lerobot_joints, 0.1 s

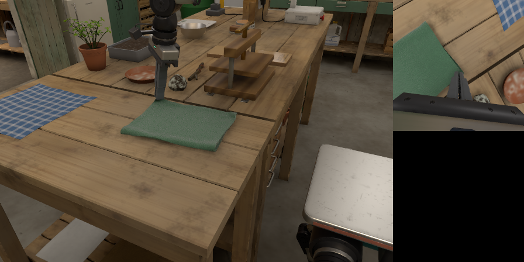R joints -1 73 10 43 -11 55 -41, 749 60 889, 17 1 -99, 76 -64 12, 3. Torso joints 274. Camera 265 761 1280, 39 -76 -53, -90 -44 -2
{"j1.pos": -1.2, "j2.pos": 72.8, "j3.pos": 9.8, "j4.pos": 43.5, "j5.pos": -11.3, "j6.pos": 54.5, "j7.pos": -40.9, "grip.pos": 2, "t1.pos": 274.0}

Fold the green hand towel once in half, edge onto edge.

{"j1.pos": -1.2, "j2.pos": 73.1, "j3.pos": 9.8, "j4.pos": 43.1, "j5.pos": -11.3, "j6.pos": 54.6, "j7.pos": -41.0, "grip.pos": 11, "t1.pos": 274.0}
